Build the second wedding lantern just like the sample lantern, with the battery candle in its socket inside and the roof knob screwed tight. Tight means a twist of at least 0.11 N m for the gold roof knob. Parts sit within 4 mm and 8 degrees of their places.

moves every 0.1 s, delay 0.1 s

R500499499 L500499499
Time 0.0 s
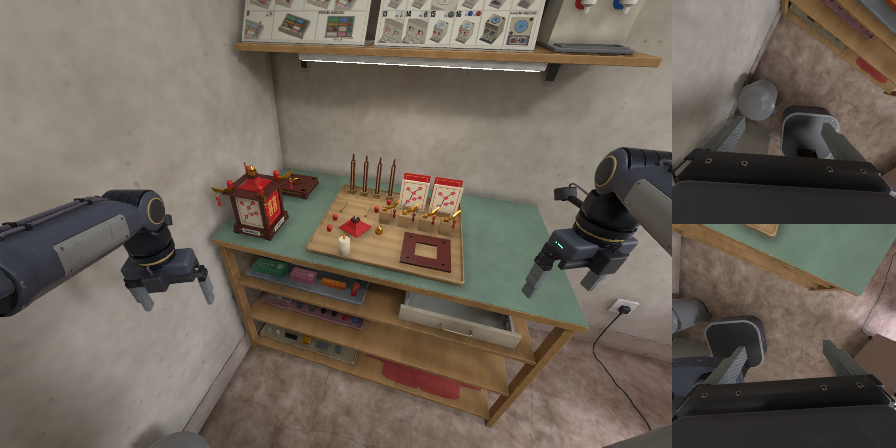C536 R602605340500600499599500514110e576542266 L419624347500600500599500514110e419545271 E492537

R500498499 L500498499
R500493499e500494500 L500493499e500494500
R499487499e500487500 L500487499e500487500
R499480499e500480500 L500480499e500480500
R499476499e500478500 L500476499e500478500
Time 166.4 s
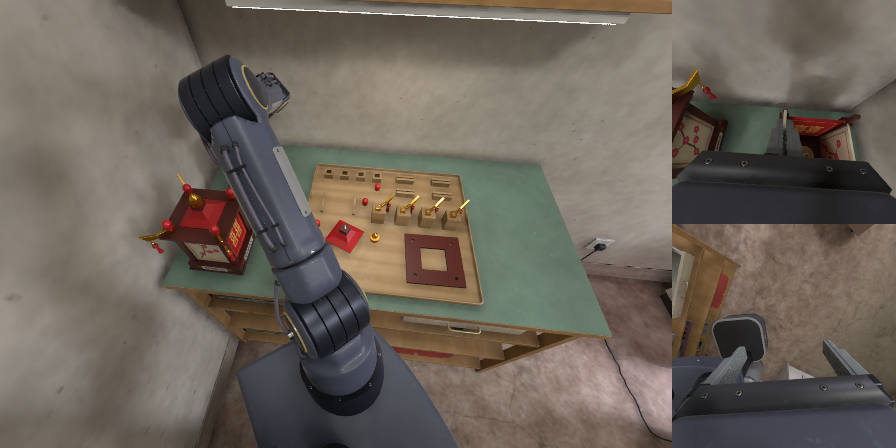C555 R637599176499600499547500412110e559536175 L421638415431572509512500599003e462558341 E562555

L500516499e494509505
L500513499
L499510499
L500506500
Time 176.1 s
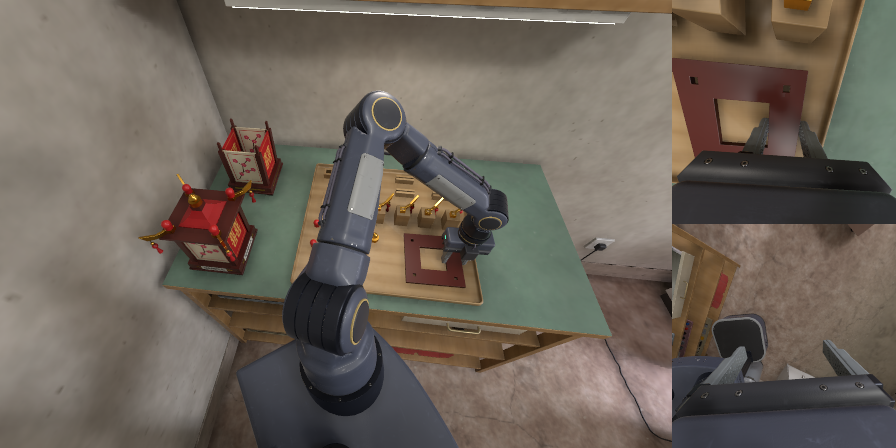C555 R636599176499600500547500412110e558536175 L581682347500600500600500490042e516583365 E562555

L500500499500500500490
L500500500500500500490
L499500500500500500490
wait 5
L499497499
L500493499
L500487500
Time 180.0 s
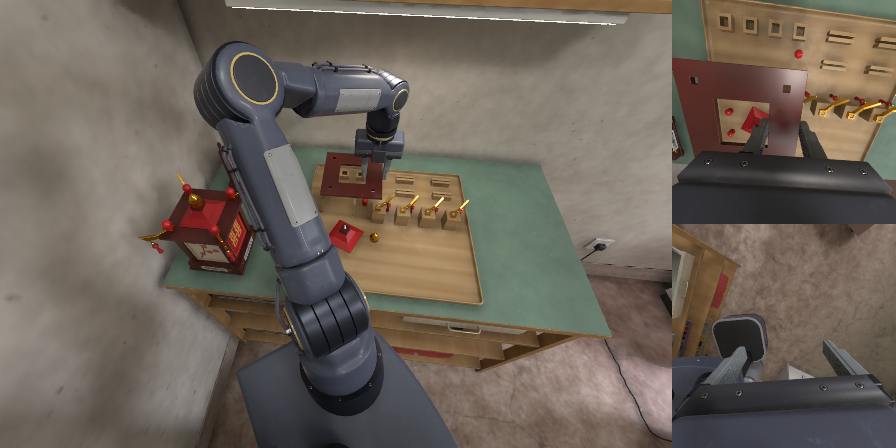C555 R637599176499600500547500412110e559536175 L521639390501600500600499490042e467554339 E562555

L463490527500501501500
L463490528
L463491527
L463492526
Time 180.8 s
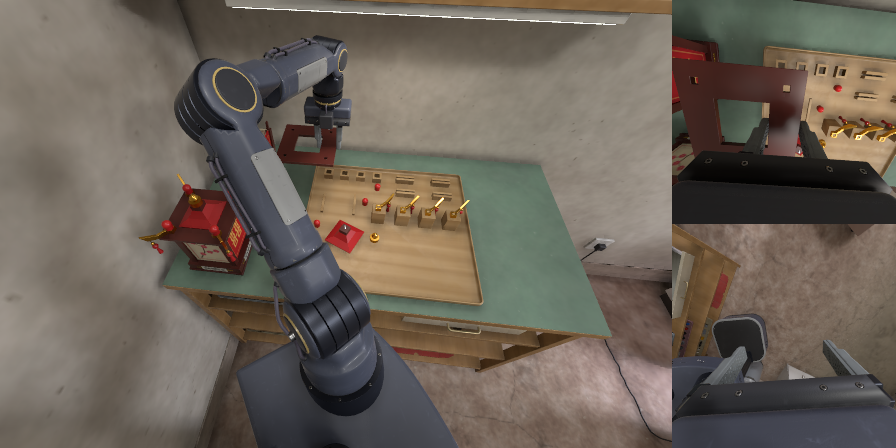C555 R637599176499600500547500412110e559536175 L492633411500600499599500489042e460559341 E562555

L461496519500501501500
L459498517
L459499516
L457500515e489515506
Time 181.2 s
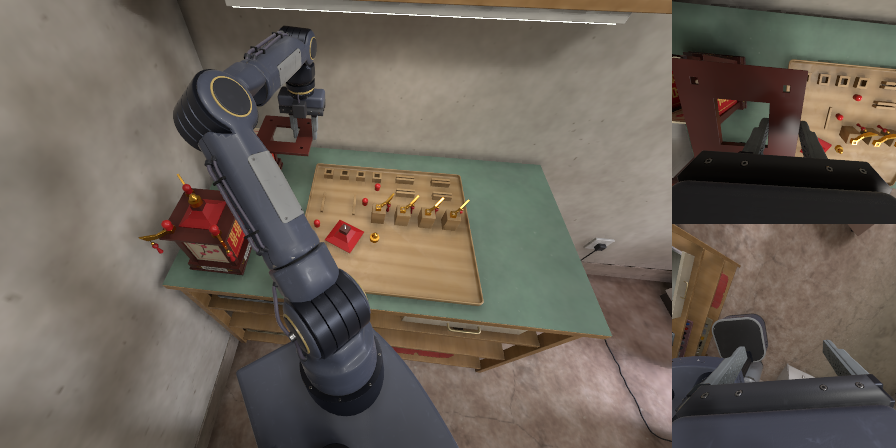C555 R637599176499600500547500412110e559536175 L476632419500600499599500488042e457564344 E562555

L456500515e489518507
L455500513
L456501510
L460502507
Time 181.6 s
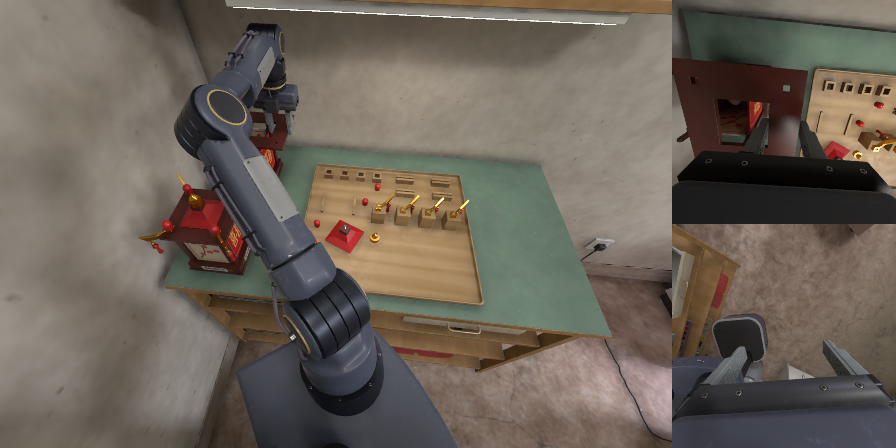C555 R637599176499600499547500412110e559536175 L458632424500600499599500488042e453571347 E562555

L466503504
L476503502
L485501500
L493500499
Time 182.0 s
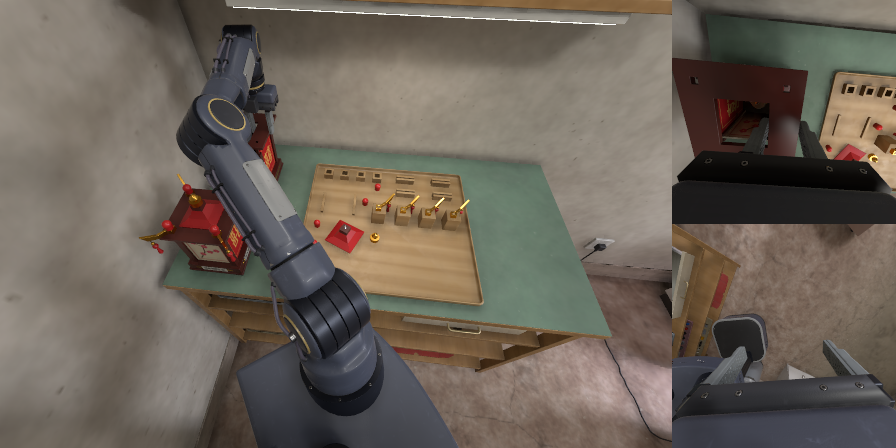C555 R637599176499600499547500412110e559536175 L445634426500600499599500488042e451576349 E562555

hold
hold
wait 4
L501498499
hold
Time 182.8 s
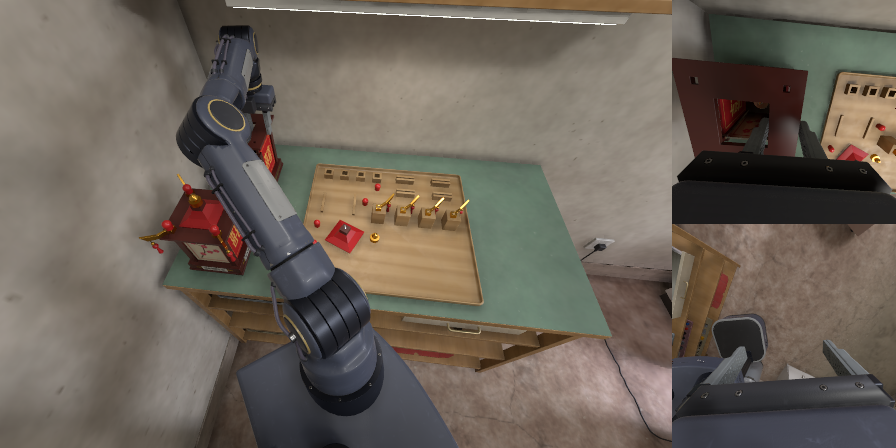C555 R637599176499600499547500412110e559536175 L444634426499600499599501488042e450576349 E562555

hold
L500499499
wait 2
L501499499501500499500
L502500500
L501500500
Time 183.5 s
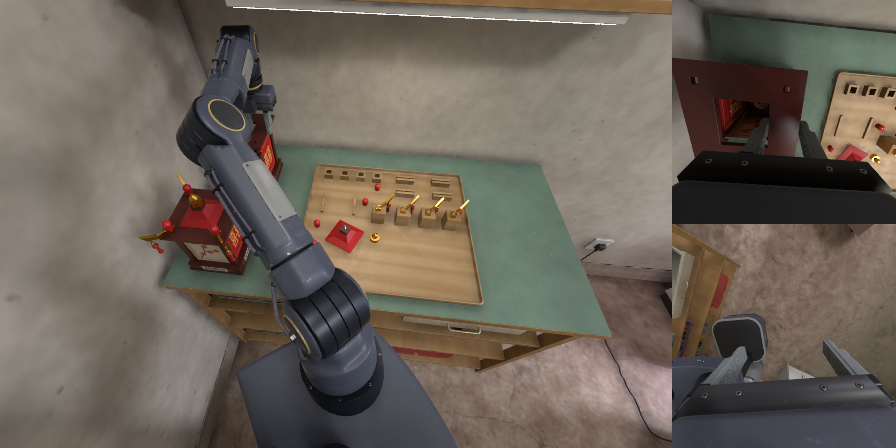C555 R637599176499600499547500412110e559536175 L445634426500600500599500488042e450576348 E562555

L500500500
L499501499
L500501499
L500502499
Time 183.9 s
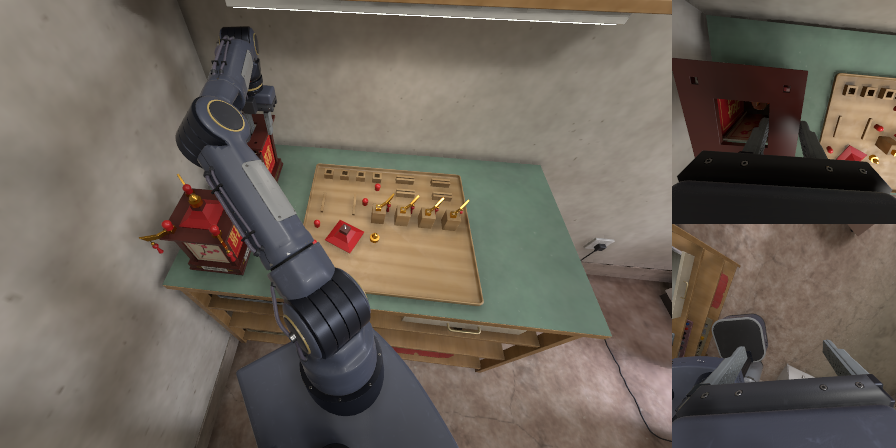C555 R637599176499600499547500412110e559536175 L445635427500600500599500488042e450576348 E562555

L500502499
L500503498
L500504498
L500504499
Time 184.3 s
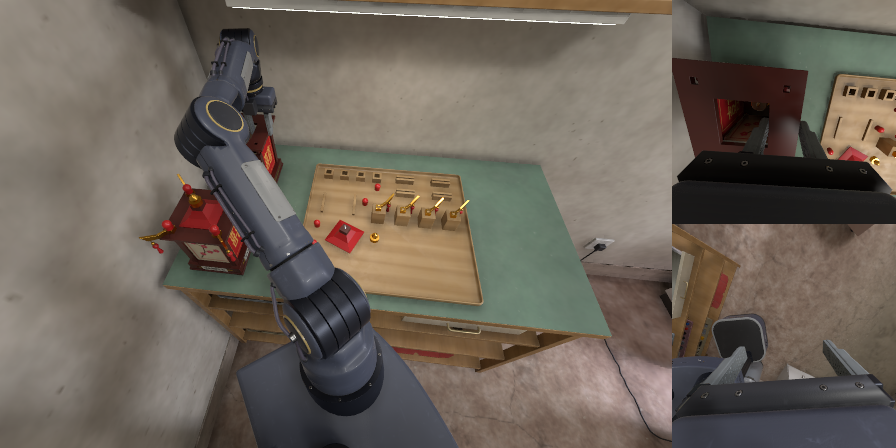C555 R637599176499600499547500412110e559536175 L445636427500600501599500488042e449576348 E562555

L500504499
hold
hold
hold
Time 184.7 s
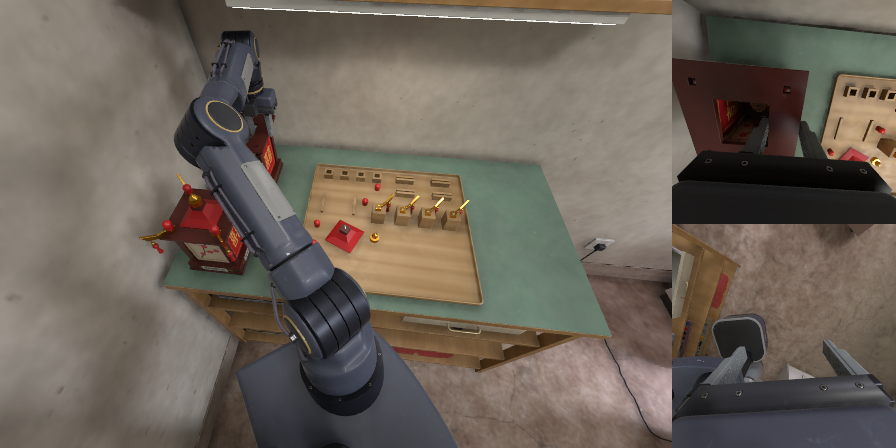C555 R637599176499600499547500412110e559536175 L445636427500600501599500488042e449577348 E562555

L500500498
L500498499
L500497499
L500497500
L500497500
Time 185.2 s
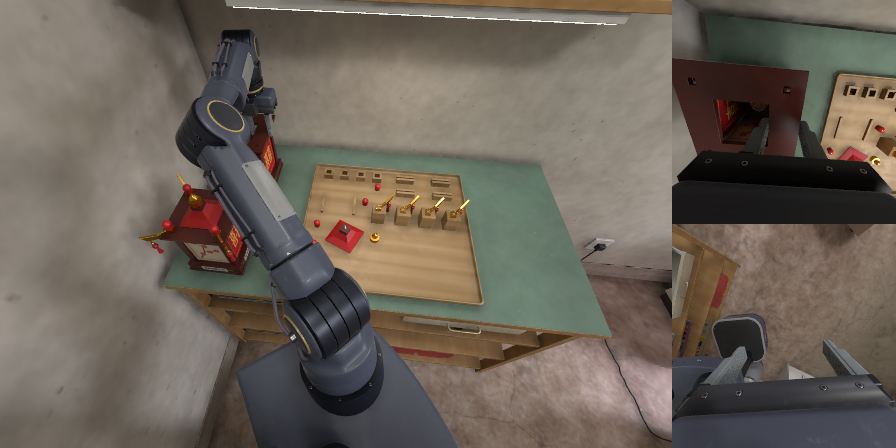C555 R637599176499600499547500412110e559536175 L445636427500600500599500488042e450577349 E562555

L500498500
L500499500
L500500499
L500501499
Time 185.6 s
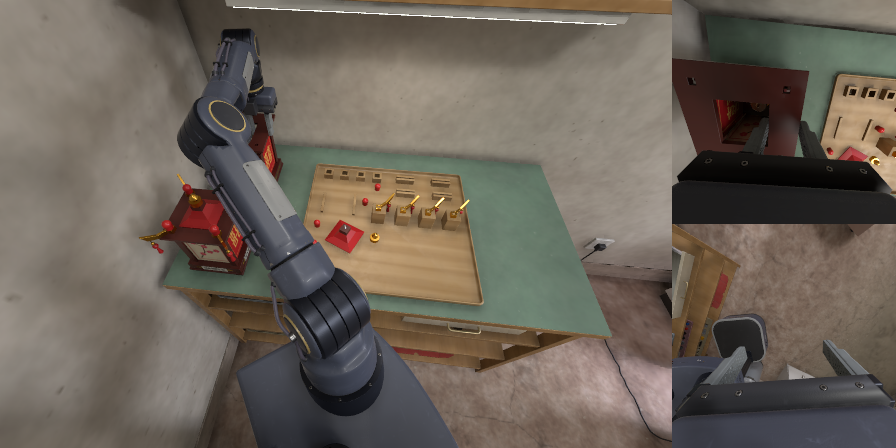C555 R637599176499600499547500412110e559536175 L445636427500600500599500489042e450577349 E562555

L500501499
L500501499
L500502499
hold
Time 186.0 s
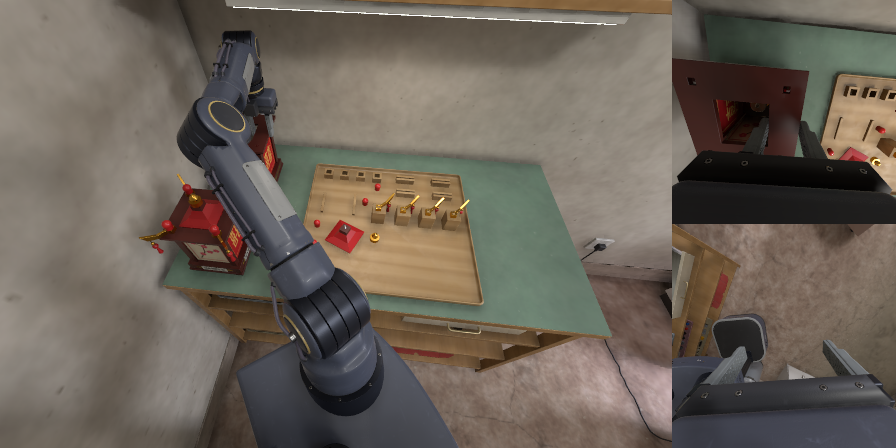C555 R637599176499600499547500412110e559536175 L445637427500600500599500488042e450577349 E562555

hold
hold
L499500499498500500500
L499502499496501500500
L500503498495501501500
